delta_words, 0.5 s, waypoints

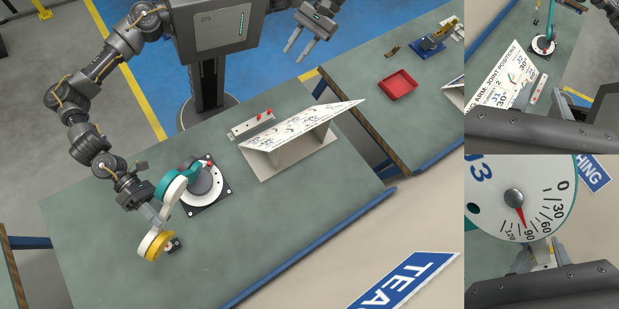R -147 688 64, 73 13 -67, -24 -87 -43, 39. L 218 542 525, -42 81 -41, -71 -1 71, 40. Base. Camera 965, 6 93 35, 100 -7 0

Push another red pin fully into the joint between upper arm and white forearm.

R left 18 up 1 away 19 tipaway 0 open 17 L down 1 B500500500
